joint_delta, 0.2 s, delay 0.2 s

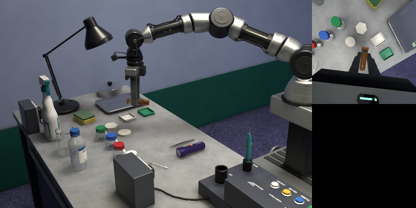R joints 57 65 46 50 138 -76 21, 539 -435 120, 3 -2 -100, -69 -72 0, 25. Torso joints 155. Camera 1212 888 740, -46 -79 -39, -86 52 -4

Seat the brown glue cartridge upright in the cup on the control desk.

R520468508574494546511475
